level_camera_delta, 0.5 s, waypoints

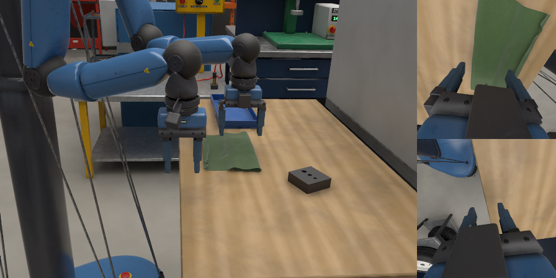R -46 381 766, 0 100 0, 100 0 6, 50. L 98 402 1034, 0 100 0, -100 0 -5, 94. Base. Camera 460, 1 38 92, 100 -2 0

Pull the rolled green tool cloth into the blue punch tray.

R500500500 L497544500 B500500500
